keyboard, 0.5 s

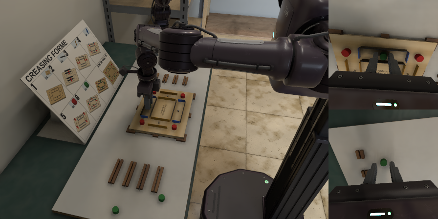R -15 682 1140, 0 100 0, 97 0 -22, 30. L -63 683 773, 0 100 0, 22 0 98, 24. Base. Camera 733, 0 68 73, 100 0 0

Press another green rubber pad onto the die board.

L> d1 r24 s9 z6
